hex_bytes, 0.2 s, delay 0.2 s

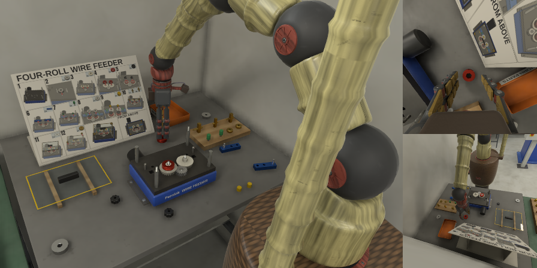R -93 674 993, 0 100 0, -20 0 98, 62. Base. Camera 726, 5 57 82, 100 -8 0

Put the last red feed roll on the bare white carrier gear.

7ED7F1883800800800874800800800
